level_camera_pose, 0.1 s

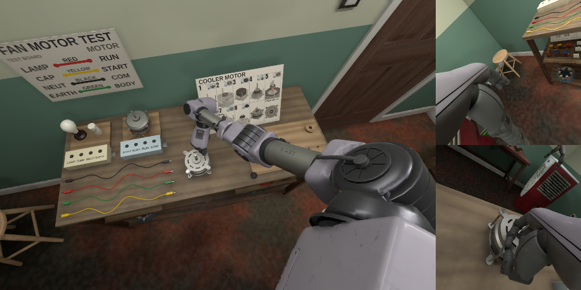R -63 874 387, 0 100 0, -25 0 -97, 0, tips 15 35 108, 22 54 110, 5 44 66, -12 42 59, -28 39 54. L -314 755 -351, 0 100 0, 91 0 -42, 96, tips 15 12 123, 26 -105 124, 5 -106 125, -16 -106 122, -40 -102 103. Base. Head -57 65. Camera 953, 0 91 42, 100 0 0
R484719347500600500475500403000t500500500i500500500m500500500r500500500l500500500 L422689162500600500591500458096t500500500i500500500m500500500r500500500l500500500 B500500500 E500500

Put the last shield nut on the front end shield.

R484719347500600500463500407000t501504499i500494497m500501498r500501498l500500498
